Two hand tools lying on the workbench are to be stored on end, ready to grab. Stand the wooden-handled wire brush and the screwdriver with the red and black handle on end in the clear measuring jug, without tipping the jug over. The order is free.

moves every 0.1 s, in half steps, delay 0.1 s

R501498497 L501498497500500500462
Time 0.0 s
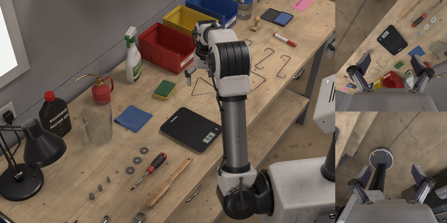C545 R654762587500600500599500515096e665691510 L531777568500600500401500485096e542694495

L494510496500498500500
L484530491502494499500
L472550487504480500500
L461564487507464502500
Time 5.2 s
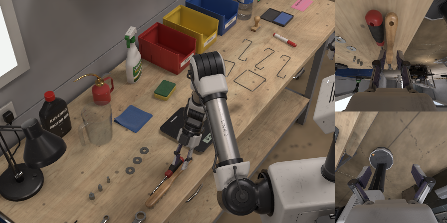C545 R654762586500600500599500515096e665691510 L511846534471587460581500442028e530726525

L495532491
L497524492
L499520492
L500516494
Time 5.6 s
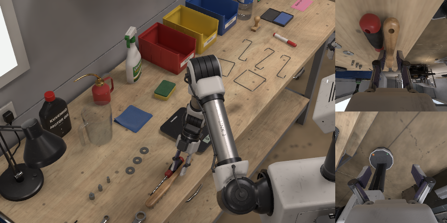C545 R654762587500600500599500515096e665691510 L510853532471586459581499441028e528731528

L498516494
L499510496
hold
hold
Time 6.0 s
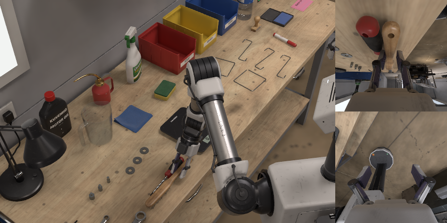C545 R654762587500600500599500515096e665691510 L509856532470586459581500441028e528734529

L499502498500500500472
hold
hold
hold
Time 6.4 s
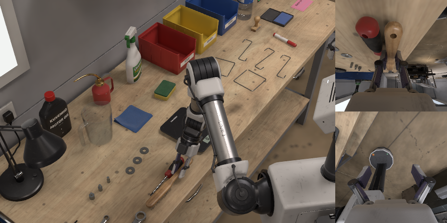C545 R654762587500600500599500515096e665692510 L509856532470586459581500441020e528734529

L502490499506500498500
L503476501514500491500
L507456506522500484500
L514436514532500476500
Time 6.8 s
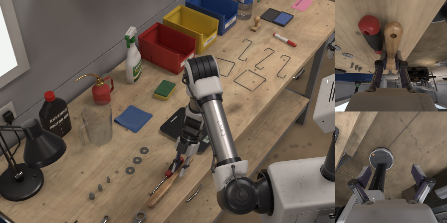C545 R654763587500600500599500515096e665691510 L510853532473589464581500441020e526731527

L518420521540500470500
L524410525549502465500
L525410516551508460500
L524418502551518458500
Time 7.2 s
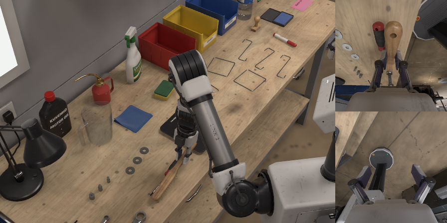C545 R654762587500600500599500515096e666691510 L514839537493599491580501440020e515715511

L518432480543530461500
L509446460532542465500
L503458450521550471500
L502466454511552477500
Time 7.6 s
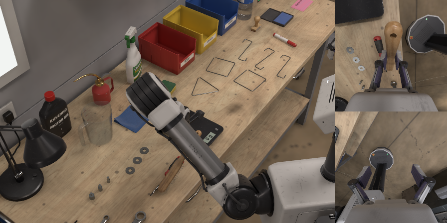C545 R654762586500600500599500515096e666692510 L516826533519597517565500424020e489711482

L504474464504546482500
L505478479500536487500
L504486488499524492500
L502492493
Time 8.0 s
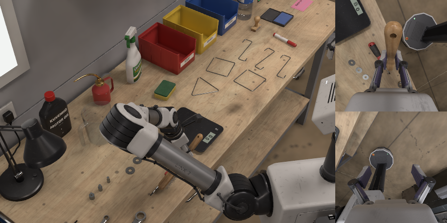C545 R654762586500600500599500515096e666692510 L516822528534593514543498410020e473721464

hold
hold
hold
hold
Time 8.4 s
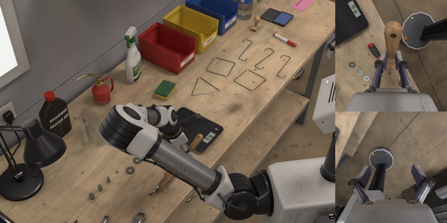C545 R654762587500600500599500515096e665692510 L516821527536593511538496408020e472722463

hold
L503498497
hold
L502498495
hold
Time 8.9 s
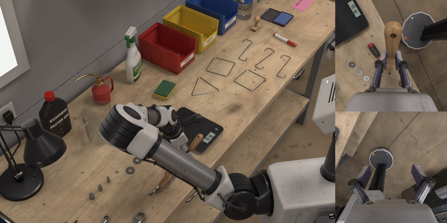C545 R654762587500600500599500515096e666692510 L517821527536593511538496408020e472722463

hold
hold
L502488493499514498500
L502478489495526493500
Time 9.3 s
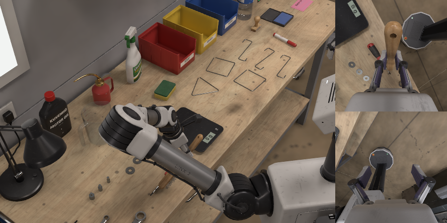C545 R654762587500600500599500515096e665692510 L517821527536593511538496408020e472722463

L499468485494542489500
L496464484493552486500
L493460486490560484500
L490456489487566483500
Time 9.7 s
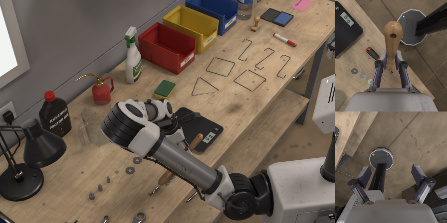C545 R654762587500600500599500515096e665692510 L516816525543590499515492401020e474720465

L484452497484568485500
L480450503481572488500
L472448510479572491500
L467448514479572495500
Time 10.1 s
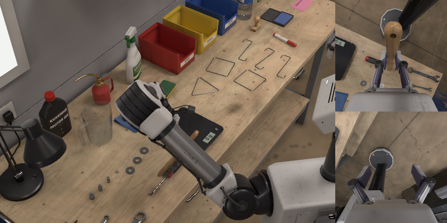C545 R654762587500600500599500515096e665692510 L512808524545584470470483406020e485713478

L458448520480574497500
L452448526480574499500
L444448533483574500500
L438450540484574502500
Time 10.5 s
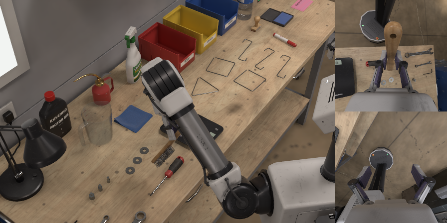C545 R654762587500600500599500515096e665691510 L505798528527577442430475433020e500710495

L430452547486576503500
L424452554486576503500
L419454558485576501500
L414454562485576501500
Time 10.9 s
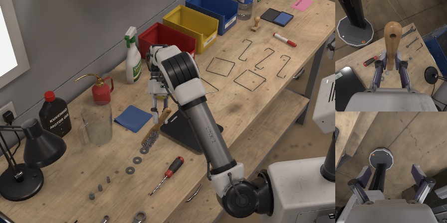C545 R654762587500600500599500515096e665691510 L492789538496571430407471476020e511713507

L410458563487576499500
L407460566487576499500
L406464569487576499500
L403466572485576499500
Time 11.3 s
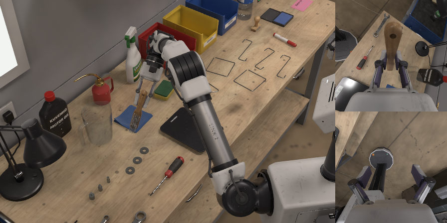C545 R654762587500600500599500515096e665691509 L475781550465566433406475524020e515718514

L403470572485576499500
L405472571485578499500
L410476567483576500500
L412478567484576502500
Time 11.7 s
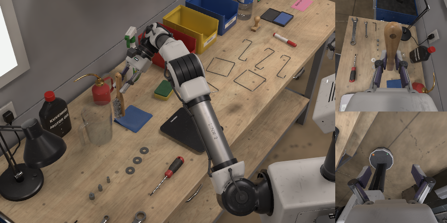C545 R654762587500600500599500515096e665691509 L457776564438561451428482568020e514723517

L413484564484576504500
L415488563484576504500
L420494561485572506500
L428500554485562506500
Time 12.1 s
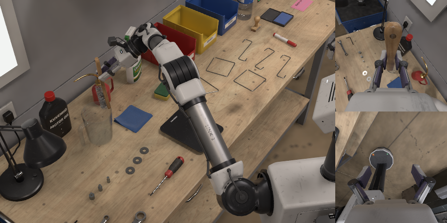C545 R654762587500600500599500515096e666691509 L442773576422558474463491592020e510724516

L450510538489546506500
L472514521493532505500
L492512507499518503500
L500502500
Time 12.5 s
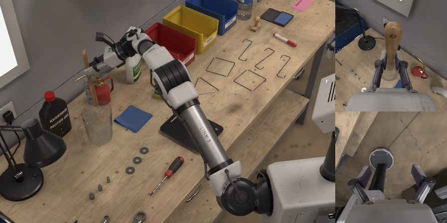C545 R654762587500600500599500515096e666691509 L429775585416554499500500600020e504726514

hold
L503496497500500500500
hold
hold
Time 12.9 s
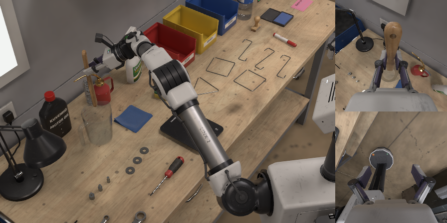C545 R654762587500600500599500515096e666691509 L429776586416554503503500600020e504726513

L500520494
L498546488
L497574486
L498588490
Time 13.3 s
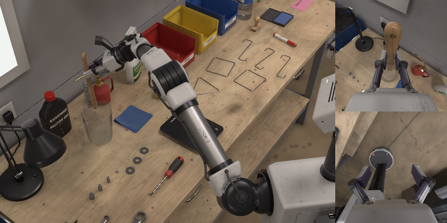C545 R654762587500600500599500515096e665691509 L428780585416554502503500600020e503727513

L499598492
L500598496
L502594495
L504586494
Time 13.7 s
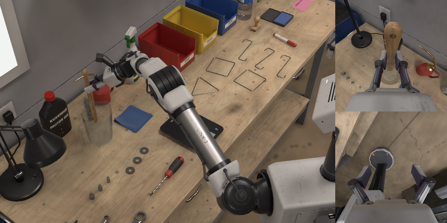C545 R654762587500600500599500515096e666691509 L427798584416554502503500600020e501734517

L504570494
L505552496
L503536497
L503526497
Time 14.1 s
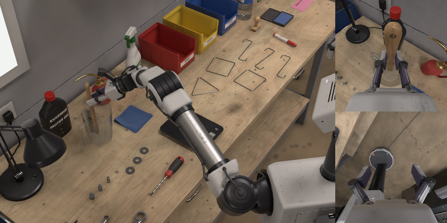C545 R654762587500600500599500515096e666691509 L427813584416554502503500600020e500742520

L503518497
L503514497
L503508497
L503506497
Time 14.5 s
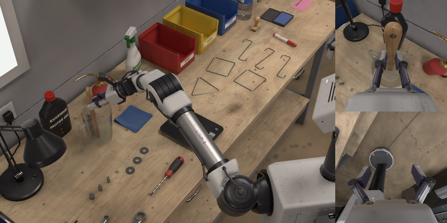C545 R654762587500600500599500515096e666691509 L427818584416554502503500600020e500745521

hold
hold
L501506497501500497539
hold
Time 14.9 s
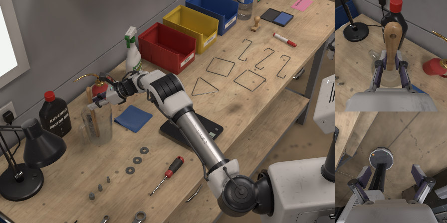C545 R654762586500600500599500515096e665691510 L427818584416553502503500600020e500746522

hold
hold
hold
hold
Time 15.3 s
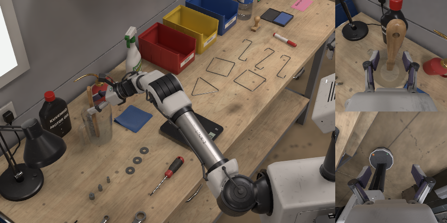C545 R654762587500600500599500515096e665691509 L427819584416554503503500600059e500746521

hold
hold
hold
hold
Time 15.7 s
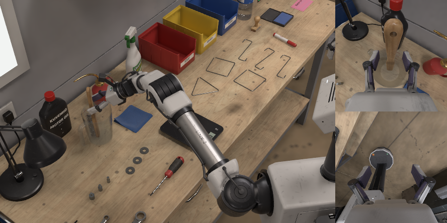C545 R654762587500600500599500515096e665691509 L427819584416554503503500600059e500746521

L519480495
L539462496
L564438495500498500500
L582432491499494498500
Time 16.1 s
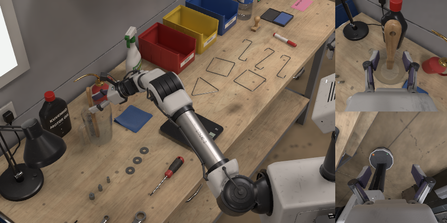C545 R654762587500600500599500515096e666691509 L430816584416554503503500600059e501742521

L591448481504478492500
L592474472506458487500
L582496468510440481500
L570506470513430478500
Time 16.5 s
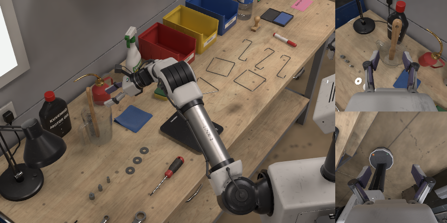C545 R654762586500600500599500515096e665691509 L446807581418558494491497600059e510732521

L561510473517426477500
L554510474520426478500
L552510474523426481500
L550512475524426485500
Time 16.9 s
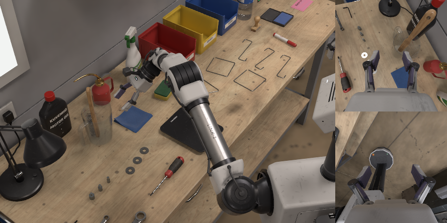C545 R654763587500600500599500515096e665691509 L456808577433568470452492588059e514736525

L549512476526426488500
L549514478527426492500
L549514478526426495500
L549514478526426497500
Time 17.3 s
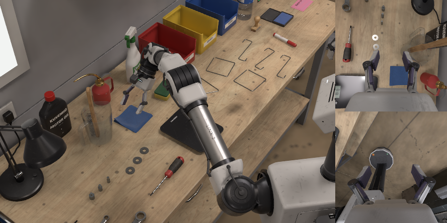C545 R654762587500600500599500515096e666691509 L466810573458580456417486554059e513739526

L549514476527424499500
L549516478529424502500
L549516478527426505500
L547516478528426507500
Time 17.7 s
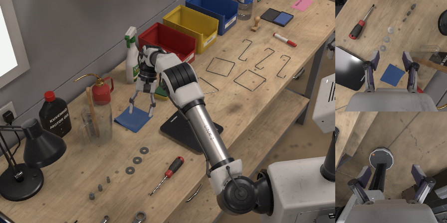C545 R654762587500600500599500515096e666691509 L474814569480588457402481506059e510735523

L546518479527426509500
L546518481525426510500
L546518479524426513500
L544518480524426513500
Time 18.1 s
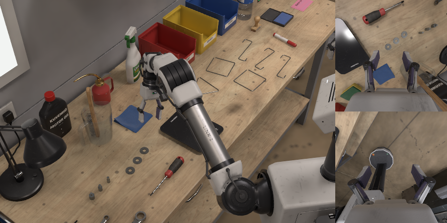C545 R654762587500600500599500515096e665691509 L484818565494595468415479451059e508727517

L542520480523428515500
L542520480521428518500
L540520481518430521500
L539520479516430522500
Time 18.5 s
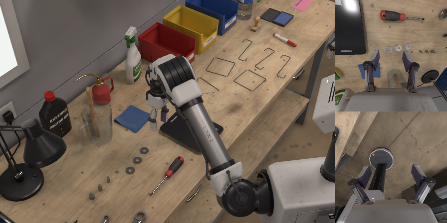C545 R654762587500600500599500515096e665691510 L492822562496598481450482415059e508720511

L535522481514432520500
L534522481512432521500
L534522481509432524500
L533524479505430526500
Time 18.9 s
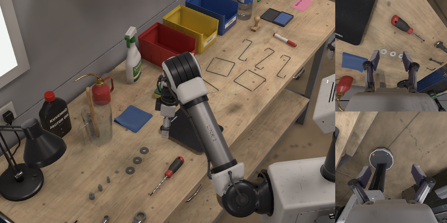C545 R654762587500600500599500515096e665692510 L498827559489599487496487401059e512716511

L533526479503430526500
L530530478501430525500
L532536477497430527500
L532542476493430526500
